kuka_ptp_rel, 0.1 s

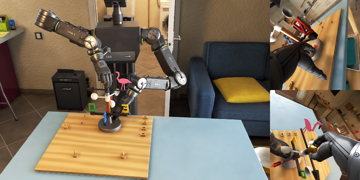R joints 129 31 -123 111 89 -44 51, 512 -51 260, -1 -2 -100, 86 50 -2, 22, tips 12 23 104, 19 58 105, 5 56 105, -8 34 52, -17 33 47. L joints 28 30 -51 118 33 -63 7, 451 12 38, 15 -7 -99, -60 79 -15, 81, tips 13 10 103, 18 -89 104, 3 -89 105, -11 -90 102, -24 -88 86. Torso joints 722. Base. Camera 1603 69 797, -88 1 -47, 3 100 -2

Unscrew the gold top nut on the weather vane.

R: PTP_REL {A1 -5.37, A2 0.39, A3 5.81, A4 -4.62, A5 8.12, A6 -4.85, A7 -19.34}
R: GRIP(7.0)
L: PTP_REL {A1 -0.02, A2 0.02, A3 0.00, A4 0.05, A5 -0.02, A6 -0.01, A7 0.02}
L: GRIP(72.7)
